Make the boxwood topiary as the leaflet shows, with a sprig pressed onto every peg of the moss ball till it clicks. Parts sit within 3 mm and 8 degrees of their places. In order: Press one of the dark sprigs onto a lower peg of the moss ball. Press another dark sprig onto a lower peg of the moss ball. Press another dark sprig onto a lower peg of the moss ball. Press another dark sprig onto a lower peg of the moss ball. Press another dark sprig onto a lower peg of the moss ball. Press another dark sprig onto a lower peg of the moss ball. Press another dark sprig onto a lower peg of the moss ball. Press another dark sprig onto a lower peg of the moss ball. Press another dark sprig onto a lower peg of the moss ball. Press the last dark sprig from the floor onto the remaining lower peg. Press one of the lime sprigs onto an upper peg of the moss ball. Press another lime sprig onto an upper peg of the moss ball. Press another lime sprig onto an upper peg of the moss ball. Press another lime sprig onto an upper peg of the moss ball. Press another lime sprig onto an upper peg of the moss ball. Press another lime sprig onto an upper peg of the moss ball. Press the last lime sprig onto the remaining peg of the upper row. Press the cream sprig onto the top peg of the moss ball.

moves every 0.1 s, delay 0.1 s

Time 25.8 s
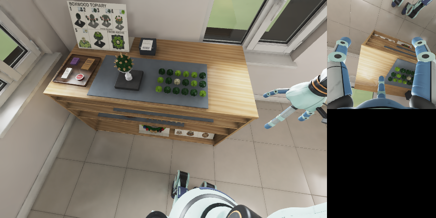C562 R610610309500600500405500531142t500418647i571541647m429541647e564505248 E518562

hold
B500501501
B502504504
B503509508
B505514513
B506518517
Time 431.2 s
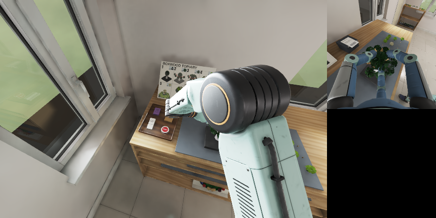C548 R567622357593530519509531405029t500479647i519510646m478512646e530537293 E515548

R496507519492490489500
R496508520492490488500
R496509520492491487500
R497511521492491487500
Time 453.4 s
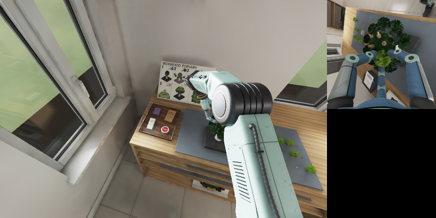C548 R575639364561572466437570535032t500479647i521513646m477513647e545555307 E515548

hold
Rt500503499i496497499m505498498
Rt500501500i499500500m501500500
Rt500498500i502501500m498501500
Rt500497500i503502500m497501500
Rm498501500
Ri501500500
Rt500494500i502501500m498501500
R499500501m499501500
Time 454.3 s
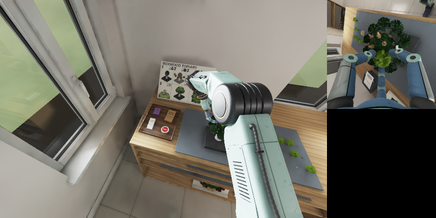C548 R575639364561572466437570535038t500475647i523514646m475515647e545555307 E515548

R497499502
R496496503t500498500i501500500
R493492504
R490488505
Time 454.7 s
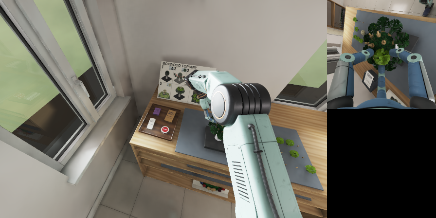C548 R573637365561572466437570535043t500471647i525515646m474515647e544555308 E515548

R489485506
R490484506
R492487504
R496493502
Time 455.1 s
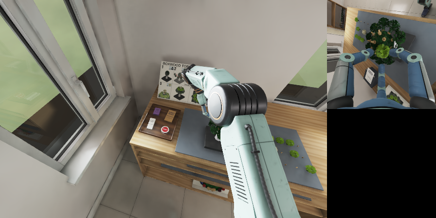C548 R569631367561572466437569535043t500471647i525515646m474515647e542555307 E515548

hold
hold
hold
R504485497498499503500
R510470494496497507500
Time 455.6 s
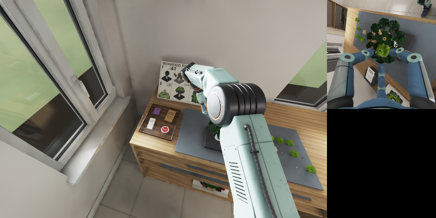C548 R569630367560572466437569534043t500471647i525515646m474515647e542554307 E515548

R522469489496496512500
R533476484496495516500
R539485480497495517500
R542491478499495517500i501500500
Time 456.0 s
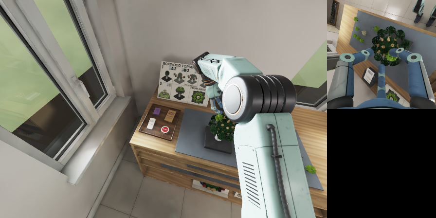C548 R579618362548581465422557526043t500471647i525515646m474515647e553541299 E515548

R541499477501495517500
R542505476503495517500t500499500m499500500
R542511476504495516500i501501500
R540515477505496514500t500499500
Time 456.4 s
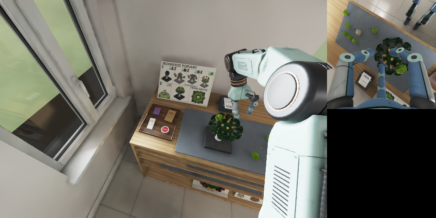C548 R597619352529591470409536520044t500470647i526515647m474515647e565531289 E515548

R539520477507497513500t500499500
R536523478507498511500t500499500i501501500m499501500
R533526479507498509500
R531531480508498508500t500499500
